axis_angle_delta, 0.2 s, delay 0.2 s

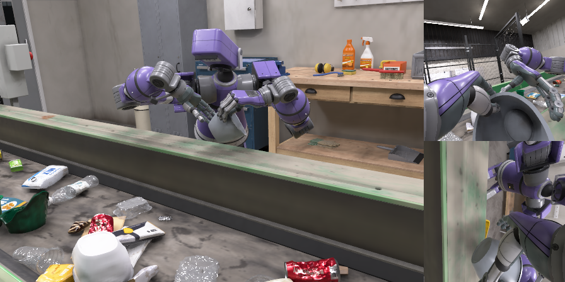R 515 -126 314, 38 61 -69, -92 28 -27, 96, tips 15 -23 117, 21 117 118, 4 117 119, -13 118 115. L 572 -75 343, -19 -68 -70, -43 70 -56, 1, tips 16 -39 124, 21 -57 125, 3 -54 125, -12 -51 121. Camera 1839 -234 644, -95 9 -29, 11 99 -6

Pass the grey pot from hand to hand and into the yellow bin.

right position: -1.9 -10.0 -1.5; rotation: -0.10 0.69 -0.72 12.4; gripper: 9.6; thumb: 0.0 0.2 0.1; index: 0.0 -0.3 0.2; middle: 0.0 -0.4 0.2; ring: 0.1 -0.3 0.2
left position: -2.2 6.0 0.6; rotation: 0.73 -0.67 0.11 4.8; gripper: 0.0; thumb: 0.1 -1.5 -0.6; index: 0.0 0.8 -0.3; middle: 0.0 0.4 -0.2; ring: 0.0 0.1 0.0
